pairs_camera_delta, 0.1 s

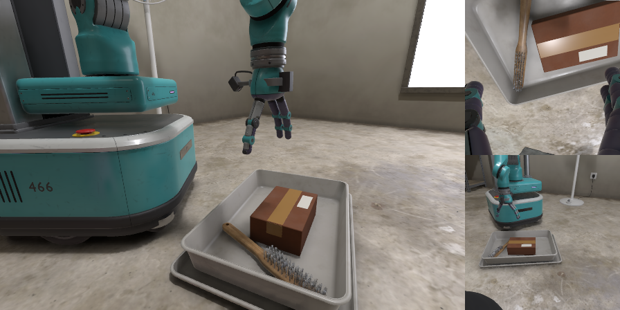R 66 -30 413, 5 95 31, 65 -26 71, 106, tips 0 -64 122, 10 63 123, -10 62 123. Camera 333, -2 -95 -30

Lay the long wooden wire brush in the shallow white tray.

position x=-4 y=-21 z=+31 rotation rx=-0.2 ry=-2.6 rz=-0.2 thumb thumb_x=+0 thumb_y=+0 thumb_z=+0 index index_x=+0 index_y=+0 index_z=+0 middle middle_x=+0 middle_y=+0 middle_z=+0
